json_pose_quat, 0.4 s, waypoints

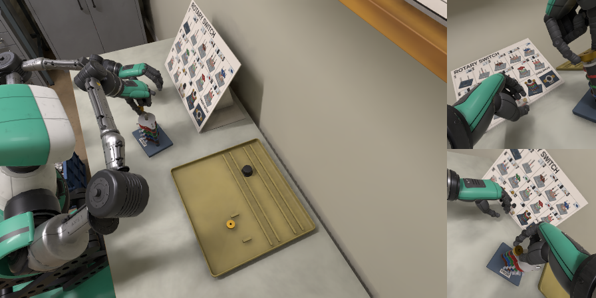R 487 106 133, 0 0 -100, 97 26 0, 1, tips 2 35 125, 29 57 126, 7 45 69, -10 42 61, -21 41 55. L 569 224 78, 50 -43 -75, -75 22 -63, 20, tips 15 -30 124, 21 -64 125, 4 -65 125, -12 -65 122, -27 -67 109. Base. Camera 432 -577 806, 27 51 -82, 89 -45 2
{"right": {"position": [0.487, 0.106, 0.133], "rotation": [0.000, -0.608, -0.794, 0.000], "gripper": 0.001, "thumb": [0.002, 0.035, 0.125], "index": [0.029, 0.057, 0.126], "middle": [0.007, 0.045, 0.069], "ring": [-0.010, 0.042, 0.061], "little": [-0.021, 0.041, 0.055]}, "left": {"position": [0.569, 0.224, 0.078], "rotation": [0.094, -0.524, 0.774, -0.342], "gripper": 0.020, "thumb": [0.015, -0.030, 0.124], "index": [0.021, -0.064, 0.125], "middle": [0.004, -0.065, 0.125], "ring": [-0.012, -0.065, 0.122], "little": [-0.027, -0.067, 0.109]}, "base": [0.000, 0.000, 0.000]}

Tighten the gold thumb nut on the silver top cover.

{"right": {"position": [0.486, 0.105, 0.133], "rotation": [-0.002, -0.604, -0.797, 0.002], "gripper": 0.000, "thumb": [0.011, 0.039, 0.124], "index": [0.023, 0.050, 0.123], "ring": [-0.010, 0.041, 0.061], "little": [-0.021, 0.041, 0.056]}, "left": {"position": [0.569, 0.224, 0.079], "middle": [0.004, -0.063, 0.124]}}
